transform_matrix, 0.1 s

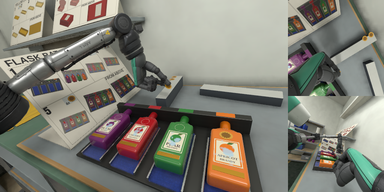R 444 -163 130, -18 70 -69, 33 71 62, 0, tips 21 44 80, 17 47 124, 6 44 75, -10 40 67, -22 39 60. L 645 199 106, 20 -79 -58, -8 -60 80, 0, tips 15 -39 125, 17 -48 125, 6 -44 67, -10 -42 60, -22 -40 54. Base. Head 29 7. Camera 244 44 273, 77 47 -42, 45 -88 -17
right matrix: -0.925 0.334 -0.182 0.444 0.117 0.706 0.699 -0.163 0.361 0.625 -0.692 0.130; gripper: 0.000; thumb: 0.021 0.044 0.080; index: 0.017 0.047 0.124; middle: 0.006 0.044 0.075; ring: -0.010 0.040 0.067; little: -0.022 0.039 0.060
left matrix: 0.977 -0.079 0.197 0.645 0.111 -0.599 -0.793 0.199 0.181 0.797 -0.576 0.106; gripper: 0.000; thumb: 0.015 -0.039 0.125; index: 0.017 -0.048 0.125; middle: 0.006 -0.044 0.067; ring: -0.010 -0.042 0.060; little: -0.022 -0.040 0.054
base: 0.000 0.000 0.000
head: 0.499 0.122

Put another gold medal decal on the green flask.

right matrix: -0.925 0.334 -0.181 0.444 0.118 0.706 0.699 -0.164 0.361 0.625 -0.692 0.130; thumb: 0.021 0.045 0.081; index: 0.018 0.047 0.124; middle: 0.006 0.043 0.075
left matrix: 0.979 -0.176 0.106 0.625 -0.023 -0.607 -0.795 0.187 0.204 0.775 -0.598 0.108; thumb: 0.017 -0.045 0.123; index: 0.017 -0.047 0.124; ring: -0.011 -0.042 0.060; little: -0.021 -0.040 0.055
